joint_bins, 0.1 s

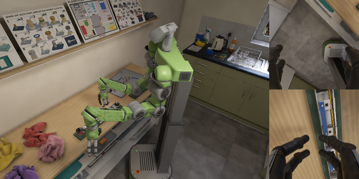R joints -7 -4 37 81 118 151 -5, 487 -145 958, 2 1 -100, -64 77 -1, 18, tips 18 -17 147, 18 17 146, -18 18 147, -18 -18 147. L joints 29 2 94 21 73 -162 133, 480 422 1146, 0 0 -100, 0 -100 0, 126, tips 18 74 147, 18 -74 147, -18 -74 147, -18 74 147. Torso joints 816. Base. Camera 311 1092 2068, -6 -80 -60, -100 4 5

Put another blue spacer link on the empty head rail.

141 122 130 131 127 128 123 38 128 128 128 128 128 128 128 128 128 128 128 128 128 128 128 128 128 128 128 255 128 128 128 128 128 128 128 128 128 128 128 128 128 128 128 128
